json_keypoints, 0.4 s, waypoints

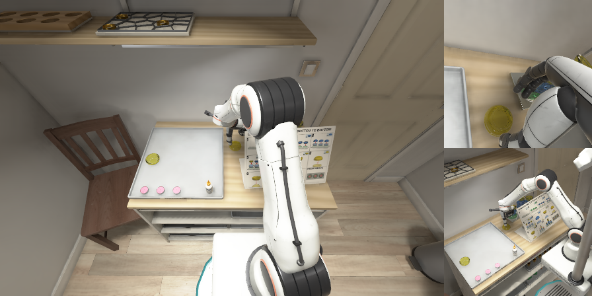R 710 75 88, 1 -2 -100, 77 -64 2, 86, tips 21 13 176, 34 120 178, 9 121 178, -14 57 94, -31 56 84. Base. Head 0 50. Camera 19 157 828, 64 0 -77, 0 -100 0
{"arm": {"points": [709.0, 76.9, 207.9, 669.2, 108.9, 87.0, 751.2, 41.1, 88.9], "thumb": [21.1, 12.7, 176.2], "index": [33.8, 120.1, 177.7], "middle": [8.9, 120.6, 178.0], "ring": [-13.9, 57.1, 93.5], "little": [-30.6, 55.7, 84.2]}, "base": [0.0, 0.0, 0.000], "head": [-0.001, 0.881]}

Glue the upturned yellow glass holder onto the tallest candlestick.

{"arm": {"points": [709.6, 75.2, 141.5, 669.6, 108.5, 20.9, 751.1, 39.6, 22.1], "thumb": [21.2, 12.5, 176.2], "index": [33.8, 120.3, 177.7], "middle": [8.9, 120.8, 178.0], "ring": [-14.0, 56.7, 93.3], "little": [-30.4, 55.7, 84.4]}, "base": [0.1, 0.0, 0.000]}
